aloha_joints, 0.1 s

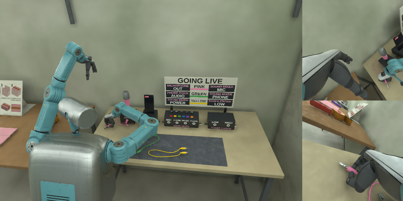R joints 103 28 -77 95 89 -60 8, 578 -3 -5, -14 10 -98, 50 87 2, 0, tips 18 35 105, 18 57 108, 7 43 68. L joints 164 -10 -59 23 70 -115 33, 542 29 446, 0 0 -100, -100 0 0, 96, tips 15 12 123, 21 -106 124, 4 -106 125. Torso joints 84. Base. Camera -618 -588 967, 84 17 -51, 17 -98 -6
[2.860, -0.181, -1.036, 0.401, 1.218, -2.000, 0.576, 1.00, 0.015, 0.012, 0.123, 0.021, -0.106, 0.124, 0.004, -0.106, 0.125, 1.798, 0.496, -1.353, 1.664, 1.547, -1.053, 0.135, 0.00, 0.018, 0.035, 0.105, 0.018, 0.057, 0.108, 0.007, 0.043, 0.068, 0.084, 0.000, 0.000, 0.000]

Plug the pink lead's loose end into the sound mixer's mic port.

[2.859, -0.181, -1.036, 0.401, 1.218, -2.000, 0.576, 1.00, 0.015, 0.012, 0.123, 0.021, -0.106, 0.124, 0.004, -0.106, 0.125, 1.800, 0.496, -1.352, 1.664, 1.548, -1.055, 0.136, 0.00, 0.019, 0.048, 0.098, 0.021, 0.044, 0.100, 0.007, 0.043, 0.065, 0.084, 0.000, 0.000, 0.000]
